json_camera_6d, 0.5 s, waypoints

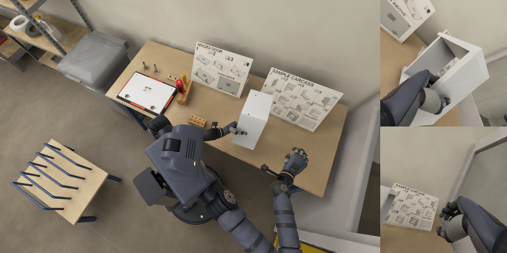R 498 130 946, 37 -28 89, 55 -70 -45, 21, tips 15 29 124, 21 65 125, 4 65 125, -13 66 122, -28 68 109. L 326 29 1135, 91 33 -25, -41 74 -53, 9, tips 16 -33 124, 21 -58 125, 7 -57 125, -12 -55 122, -28 -55 109. Base. Camera 1282, -11 -40 -91
{"right": {"position": [0.498, 0.130, 0.946], "rotation": [-0.750, -0.654, 0.103, 0.551, -0.703, -0.449], "gripper": 0.021, "thumb": [0.015, 0.029, 0.124], "index": [0.021, 0.065, 0.125], "middle": [0.004, 0.065, 0.125], "ring": [-0.013, 0.066, 0.122], "little": [-0.028, 0.068, 0.109]}, "left": {"position": [0.326, 0.029, 1.135], "rotation": [-0.010, -0.591, -0.807, -0.414, 0.737, -0.534], "gripper": 0.009, "thumb": [0.016, -0.033, 0.124], "index": [0.021, -0.058, 0.125], "middle": [0.007, -0.057, 0.125], "ring": [-0.012, -0.055, 0.122], "little": [-0.028, -0.055, 0.109]}, "base": [0.000, 0.000, 0.000]}

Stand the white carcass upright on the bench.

{"right": {"position": [0.497, 0.130, 0.946], "rotation": [-0.750, -0.653, 0.103, 0.551, -0.703, -0.450], "gripper": 0.022, "thumb": [0.015, 0.029, 0.124], "index": [0.021, 0.065, 0.125], "middle": [0.004, 0.065, 0.125], "ring": [-0.013, 0.066, 0.122], "little": [-0.028, 0.068, 0.109]}, "left": {"position": [0.336, -0.028, 1.094], "rotation": [0.221, -0.892, -0.395, -0.359, 0.302, -0.883], "gripper": 0.000, "thumb": [0.023, -0.079, 0.096], "index": [0.020, -0.035, 0.113], "middle": [0.005, -0.041, 0.117], "ring": [-0.011, -0.045, 0.117], "little": [-0.028, -0.055, 0.109]}, "base": [0.000, 0.000, 0.000]}
